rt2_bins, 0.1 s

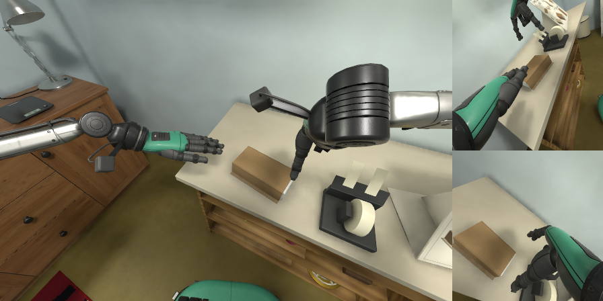R 429 -138 168, 2 -2 -100, 92 -39 3, 96, tips 15 -12 123, 24 106 124, 6 106 125, -10 40 66, -22 39 59. L 431 136 88, -1 -26 -97, -38 89 -23, 30, tips 56 -104 74, 27 -144 97, 5 -154 102, -17 -145 97, -39 -121 88. Base. Camera 174 7 455, 67 6 -74, 8 -100 -1

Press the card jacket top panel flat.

1 128 128 128 128 128 128 0 128 128 128 128 128 128 128 128 128 128 128 128 128 128 128 128 128 128 128 128 128 176 128 128 128 128 128 128 128 128 128 128 128 128 128 128 128 128 128 128
